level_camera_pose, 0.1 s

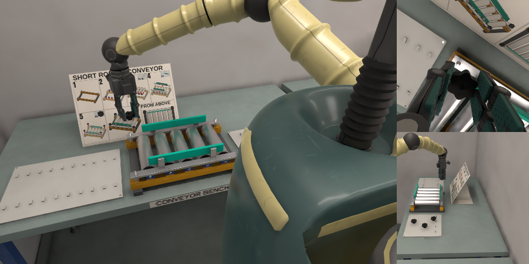R -269 490 857, 2 100 -1, 84 -1 54, 36. Base. Camera 659, -1 56 83, 100 2 0
R433623464502600499584499554036 B500500500

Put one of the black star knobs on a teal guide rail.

R430633464500600500583500556026
